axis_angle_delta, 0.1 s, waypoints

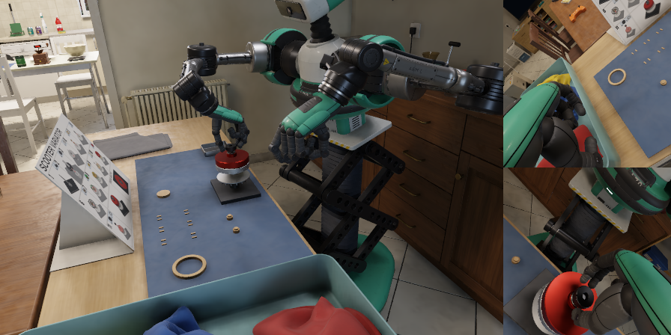R 426 3 161, -1 2 -100, -100 5 1, 37, tips 15 21 124, 23 72 125, 6 73 125, -10 40 66, -21 39 59. L 489 400 260, 0 0 -100, -94 34 0, 20, tips 17 -22 106, 17 -71 108, 6 -44 74, -10 -40 66, -21 -39 59. Base. Camera 913 922 572, -47 -78 -43, -84 54 -6

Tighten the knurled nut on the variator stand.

right position: 0.0 0.0 0.0; rotation: -0.06 -0.02 1.00 12.5; gripper: 3.7; thumb: 0.0 -0.1 0.0; index: 0.0 0.0 0.0; ring: 0.0 0.0 0.0; little: 0.0 0.0 -0.1
left position: 0.0 -0.1 0.0; rotation: 0.23 -0.59 0.77 0.4; thumb: 0.0 0.0 0.0; middle: 0.0 0.0 -0.1; ring: 0.0 0.0 0.0; little: 0.0 0.0 0.0
base: -0.1 0.0 0.0
